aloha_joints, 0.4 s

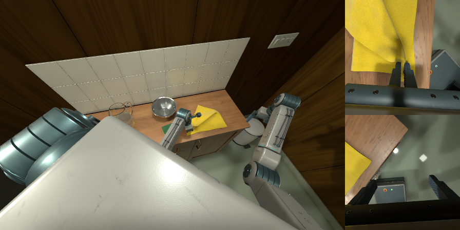R joints 37 -1 74 -1 -111 0, 679 -230 981, 0 0 -100, 0 -100 0, 110. L joints 3 -10 98 3 -90 -48, 508 131 840, 19 -21 -96, -74 -67 0, 6. Torso joints 895. Camera 115 37 1594, 48 29 -83, 52 -85 0
[0.044, -0.170, 1.718, 0.048, -1.566, -0.843, 0.06, 0.647, -0.020, 1.293, -0.017, -1.939, 0.006, 1.00, 0.895]

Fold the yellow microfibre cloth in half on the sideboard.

[0.034, -0.168, 1.688, 0.053, -1.519, -0.848, 0.36, 0.647, -0.020, 1.292, -0.017, -1.938, 0.006, 1.00, 0.895]
